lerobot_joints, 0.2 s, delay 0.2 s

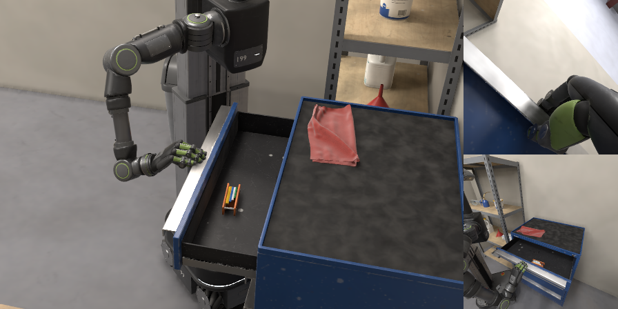R joints 84 90 37 82 50 -95 -154, 368 -320 915, 69 68 -25, 18 18 97, 19, tips 16 36 113, 24 71 114, 6 71 115, -11 71 111, -28 70 99. Torso joints 768. Camera 1634 -1031 1976, -68 44 -58, 53 85 2
{"j1.pos": 83.7, "j2.pos": 90.3, "j3.pos": 36.8, "j4.pos": 82.5, "j5.pos": 49.6, "j6.pos": -94.7, "j7.pos": -153.9, "grip.pos": 22, "thumb_x.pos": 15.9, "thumb_y.pos": 36.4, "thumb_z.pos": 112.7, "index_x.pos": 24.1, "index_y.pos": 71.3, "index_z.pos": 113.8, "middle_x.pos": 6.1, "middle_y.pos": 71.3, "middle_z.pos": 114.6, "ring_x.pos": -11.4, "ring_y.pos": 70.7, "ring_z.pos": 111.2, "little_x.pos": -28.1, "little_y.pos": 70.3, "little_z.pos": 99.5, "t1.pos": 767.9}

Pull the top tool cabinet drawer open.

{"j1.pos": 83.3, "j2.pos": 93.0, "j3.pos": 35.9, "j4.pos": 79.8, "j5.pos": 47.7, "j6.pos": -98.2, "j7.pos": -151.5, "grip.pos": 4, "thumb_x.pos": 21.2, "thumb_y.pos": 66.9, "thumb_z.pos": 96.3, "index_x.pos": 23.6, "index_y.pos": 62.6, "index_z.pos": 112.8, "middle_x.pos": 5.8, "middle_y.pos": 58.4, "middle_z.pos": 110.5, "ring_x.pos": -11.5, "ring_y.pos": 66.0, "ring_z.pos": 110.4, "little_x.pos": -28.6, "little_y.pos": 70.9, "little_z.pos": 99.3, "t1.pos": 768.1}
